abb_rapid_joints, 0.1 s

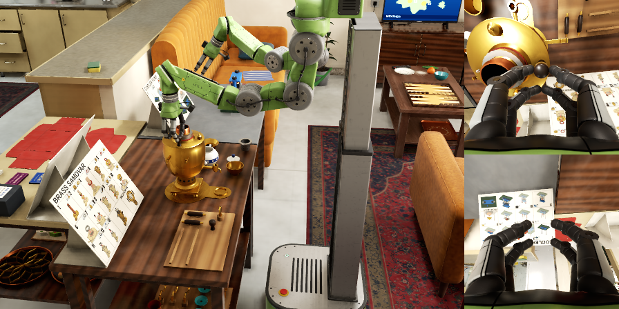R joints 30 -9 74 52 160 107 32, 608 -421 351, 52 -3 -85, 5 100 0, 30, tips 18 -23 147, 18 23 147, -18 23 147, -18 -23 146. L joints -3 7 59 47 60 -148 -34, 587 172 291, -1 0 -100, 12 99 -1, 22, tips 19 19 146, 18 -19 147, -18 -7 143, -18 8 142. Torso joints 840. Base. Camera 107 1730 1111, 14 -86 -49, -99 -15 -2
T_ROB_R: MoveAbsJ [30.2,-8.7,74.2,52.3,160.2,107.1,31.9], vmax, fine, tool0;
T_ROB_R: g_MoveTo 29.6;
T_ROB_R: Set_thumb [18.4,-22.9,146.6];
T_ROB_R: Set_index [18.4,22.7,146.7];
T_ROB_R: Set_middle [-18.4,23.3,146.6];
T_ROB_R: Set_ring [-18.4,-23.2,146.5];
T_ROB_L: MoveAbsJ [-2.7,7.3,58.8,47.1,60.3,-147.9,-34.1], vmax, fine, tool0;
T_ROB_L: g_MoveTo 21.8;
T_ROB_L: Set_thumb [18.7,18.5,146.2];
T_ROB_L: Set_index [18.4,-19.2,146.8];
T_ROB_L: Set_middle [-18.4,-7.4,142.6];
T_ROB_L: Set_ring [-18.4,7.8,142.4];
Set_torso [840.1];
Set_base [0.0,0.0,0.0];

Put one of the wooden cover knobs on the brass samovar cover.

T_ROB_R: g_MoveTo 29.5;
T_ROB_R: Set_thumb [18.3,-22.2,146.7];
T_ROB_R: Set_index [18.4,22.9,146.7];
T_ROB_R: Set_middle [-18.4,23.9,146.8];
T_ROB_R: Set_ring [-18.4,-23.2,146.4];
T_ROB_L: MoveAbsJ [-2.9,7.3,58.9,47.0,60.3,-147.9,-34.0], vmax, fine, tool0;
T_ROB_L: g_MoveTo 25.0;
T_ROB_L: Set_thumb [18.7,20.5,146.2];
T_ROB_L: Set_index [18.4,-21.2,146.8];
T_ROB_L: Set_middle [-18.4,-10.4,142.6];
T_ROB_L: Set_ring [-18.4,10.8,142.4];
Set_base [0.0,0.2,0.0];
